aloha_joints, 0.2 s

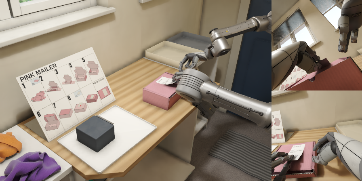R joints 102 72 -98 104 -111 32 -73, 686 -145 907, 22 65 -73, 95 -32 0, 19, tips 16 33 134, 26 67 136, 7 68 135, -11 43 71. L joints 101 31 -120 114 -8 -102 139, 681 -34 903, 89 -11 -44, -44 -2 -90, 0, tips 17 -40 134, 26 -53 135, 7 -53 134, -11 -45 62. Torso joints 507. Base. Camera 169 1099 1591, 48 -71 -52, -83 -56 0
[1.760, 0.540, -2.095, 1.982, -0.144, -1.772, 2.430, 0.00, 0.017, -0.040, 0.134, 0.026, -0.053, 0.135, 0.007, -0.053, 0.134, -0.011, -0.045, 0.062, 1.780, 1.253, -1.708, 1.818, -1.939, 0.556, -1.273, 0.18, 0.016, 0.033, 0.134, 0.026, 0.067, 0.136, 0.007, 0.068, 0.135, -0.011, 0.043, 0.071, 0.507, 0.000, 0.000, 0.000]

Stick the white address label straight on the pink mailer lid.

[1.759, 0.540, -2.096, 1.982, -0.144, -1.771, 2.431, 0.00, 0.014, -0.046, 0.132, 0.025, -0.049, 0.134, 0.006, -0.051, 0.133, -0.011, -0.045, 0.063, 1.838, 1.184, -1.741, 1.734, -1.809, 0.628, -1.443, 0.09, 0.017, 0.038, 0.134, 0.026, 0.061, 0.136, 0.007, 0.063, 0.135, -0.011, 0.043, 0.071, 0.507, 0.000, 0.000, 0.000]
